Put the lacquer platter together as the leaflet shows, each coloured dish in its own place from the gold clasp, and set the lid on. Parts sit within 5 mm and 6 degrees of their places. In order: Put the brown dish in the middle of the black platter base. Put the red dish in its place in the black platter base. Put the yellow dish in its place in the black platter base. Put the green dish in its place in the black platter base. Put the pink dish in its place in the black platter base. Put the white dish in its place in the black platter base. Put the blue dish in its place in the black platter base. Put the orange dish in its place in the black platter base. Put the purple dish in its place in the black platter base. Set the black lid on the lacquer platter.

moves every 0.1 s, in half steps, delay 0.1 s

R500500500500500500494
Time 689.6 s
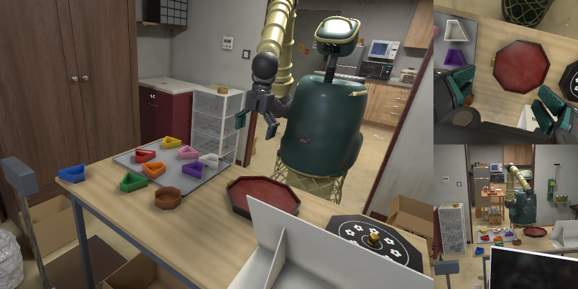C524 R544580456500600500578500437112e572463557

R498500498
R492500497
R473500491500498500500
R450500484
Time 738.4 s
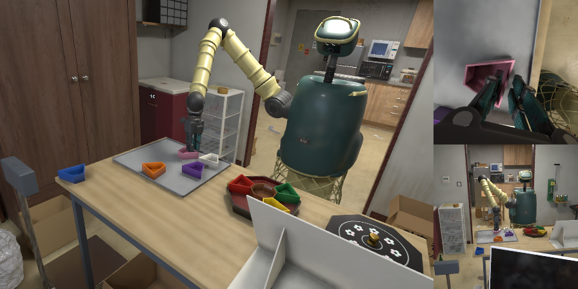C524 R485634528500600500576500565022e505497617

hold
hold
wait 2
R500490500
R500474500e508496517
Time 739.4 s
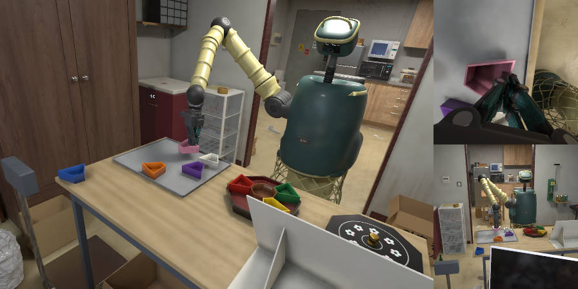C524 R485623528500600500576500565002e509495623

R545464469502496500500e518478484
R569486456500494500500e514476460
R588496443500492500500e513470440
R601498436500492500500e516472430
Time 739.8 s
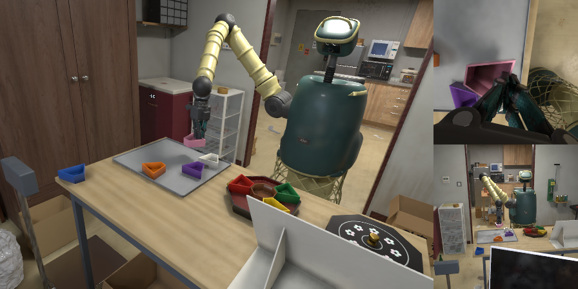C524 R494615522500600500575500567002e513490620

R607500431500492498500
R607500433498492498500
R605500433498490498500
R607500433498490498500
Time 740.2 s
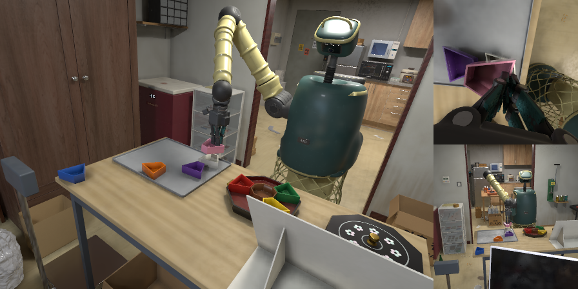C524 R516615508499600501571500571002e518483603

R605500431498492498500e524482415
R607500431498492498500e528486412
R607500431500492498500
R607498431500490498500
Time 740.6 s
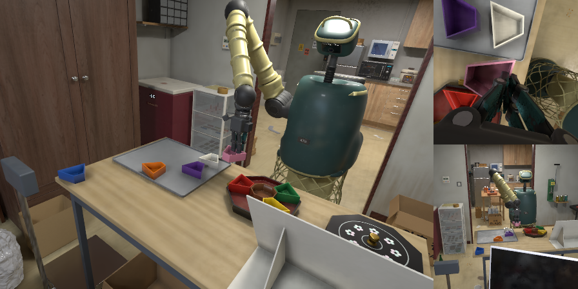C524 R538615494499600500566500575002e525477583

R607498431498490498500
R605500433498492496500
R596502439498492498500e535502423
R584502442498492498500e532504432
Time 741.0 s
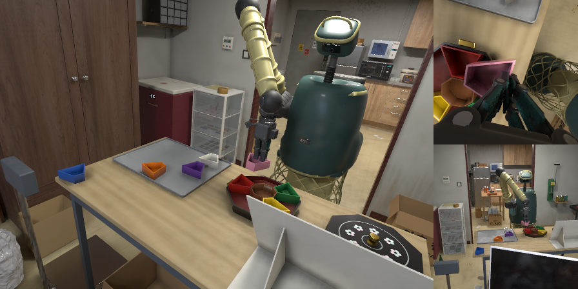C524 R561614479499600501560500580002e536475563

R563504456e526504447
R543506473500498498500e516504466
R523510487500498498500e507506477
R507516495
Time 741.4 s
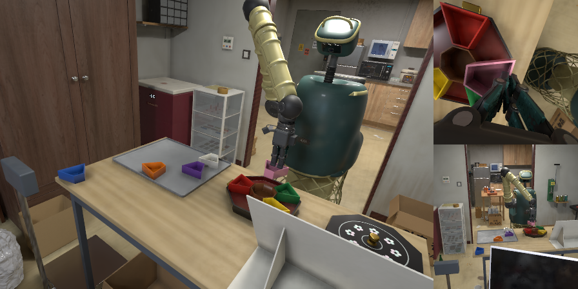C524 R574615470499600500557500582002e543475551

hold
hold
hold
hold
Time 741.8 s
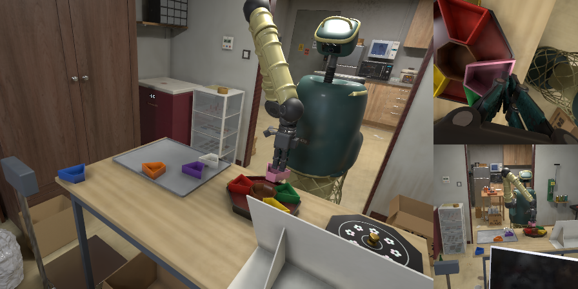C524 R576617469500600500557500582002e543476549

R500512500
R502524500
R502528500
R502526500
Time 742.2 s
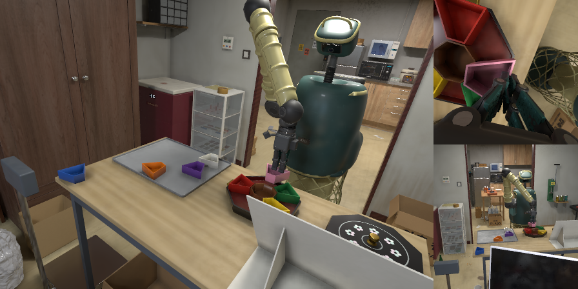C524 R576620469500600500557500582002e543477547

R500528500
R498530496
R498528496
R500522498
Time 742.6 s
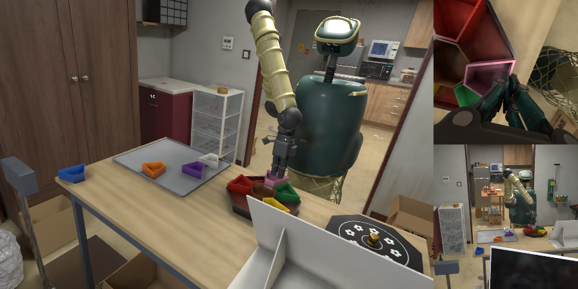C524 R576626469500600501557499582002e544478542

R500516502
R500512502
hold
hold
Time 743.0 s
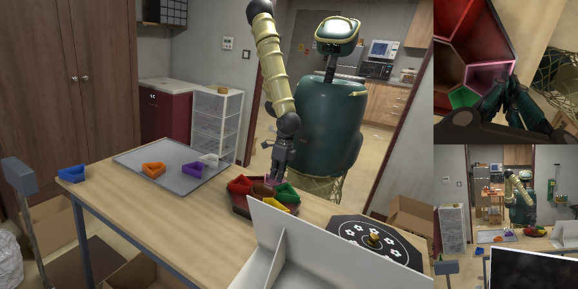C524 R576630469500600500557500582002e545480539

hold
hold
R502500498500500500516
hold
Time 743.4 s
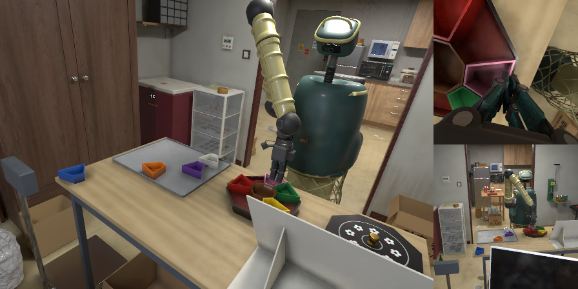C524 R576631469500600500557500582002e545480538

R500500500
hold
hold
hold
R502488500
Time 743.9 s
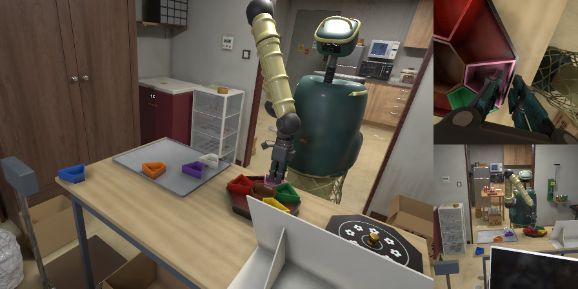C524 R576631469500600500557500582022e545480538

R500472500
R498452502
R494442505
R477456511500498500500
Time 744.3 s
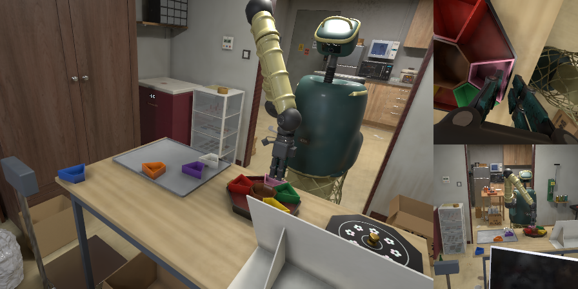C524 R576625469500600500557500582022e544478543

R454478519500496500500
R425494533500492500500e440510557
R402498544500492500500
R389500551500492500500
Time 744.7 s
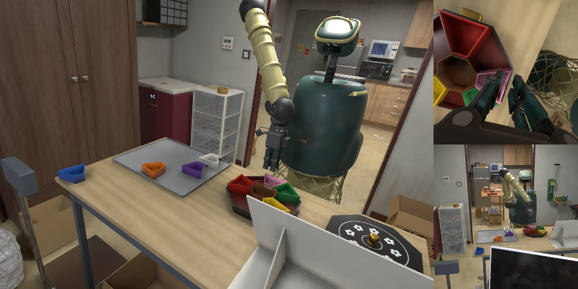C524 R566619473500600500554500584022e536477555

R385500554500490500500
R385502554500488502500
R381502554500490502500e436532590
R383500552500490502500e440536591
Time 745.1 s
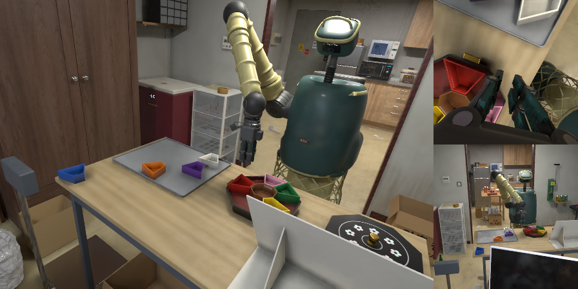C524 R542619485501600499548500588022e521482573

R383498552500490502500e448536589
R389500551502490502500e457534581
R400502544502492502500e466532568
R425502531500494502500e477524549
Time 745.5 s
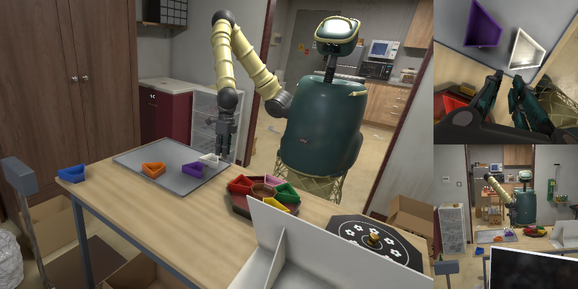C524 R517619496501600499541500591022e508491593

R452502520500496504500e487514530
R477508509e493506507
R494518503e497502490
R500522500
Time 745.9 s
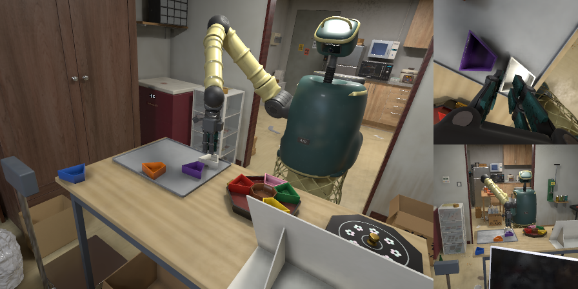C524 R506620501501600499538501592022e504495601

R502520500
R502510500
hold
hold
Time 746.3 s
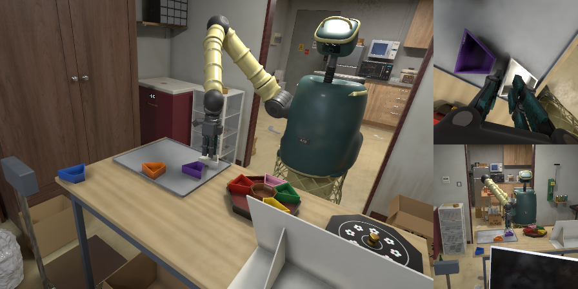C524 R505624501500600499538501592022e504495599

R500510500
R500520498
R502530498
R502532498
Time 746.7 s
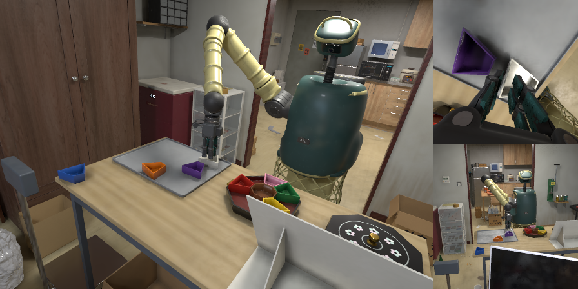C524 R505626501500600499538501592022e503496597

R500530500
R500524500
R500514500
R500506500
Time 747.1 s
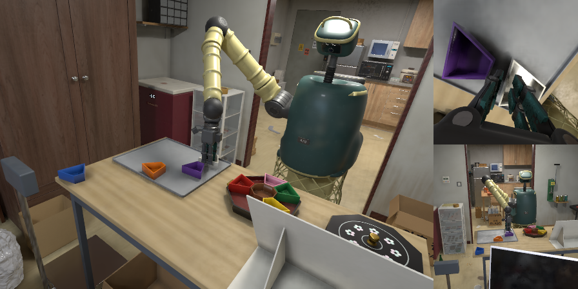C524 R505633501500600500538500592022e502497593

hold
hold
R502500500502500500478
hold
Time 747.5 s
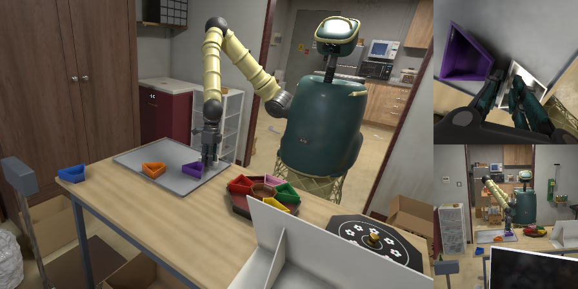C524 R505633501500600499538501592022e502497593

R502498498500500500500
hold
hold
R500500500
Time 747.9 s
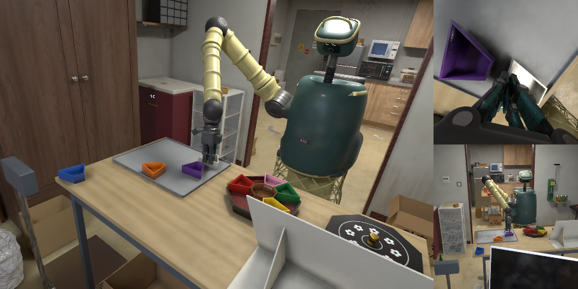C524 R505633501500600500538500592002e502497592

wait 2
R500490500
R502476500
R502448500e508490533
R500426498
